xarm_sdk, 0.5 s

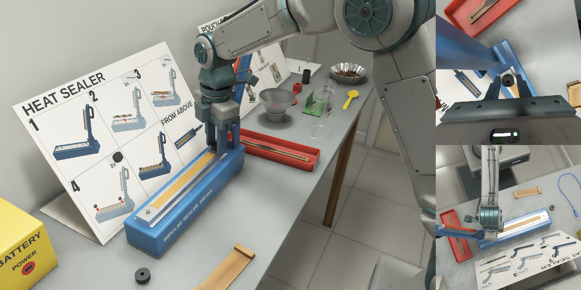R 560 -135 94, 1 0 -100, -91 42 -1, 34. Camera 204 443 544, 43 -71 -55, -85 -52 0
arm.set_servo_cartesian([559.8, -134.7, 93.9, -179.7, 0.1, -115.1])
arm.set_gripper_position(266)

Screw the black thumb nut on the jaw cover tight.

arm.set_servo_cartesian([560.3, -134.6, 93.9, -179.9, 0.0, -50.0])
